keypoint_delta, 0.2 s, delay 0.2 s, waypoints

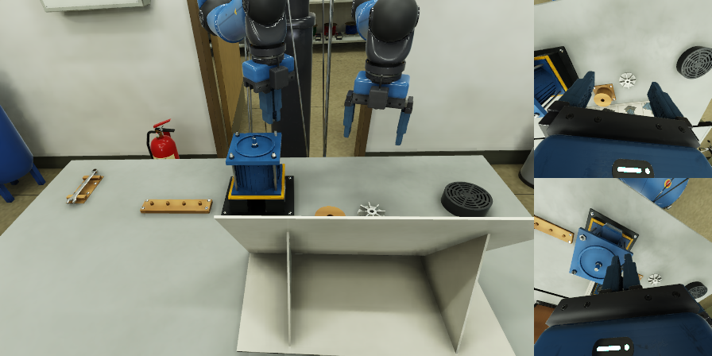R -11 327 623, 0 100 0, 83 0 55, 9. L 202 355 574, 0 100 0, 92 0 -38, 94. Camera 525, -4 63 78, 100 6 0

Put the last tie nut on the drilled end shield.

R504518502504500502496500498 L500500501500501499500501499
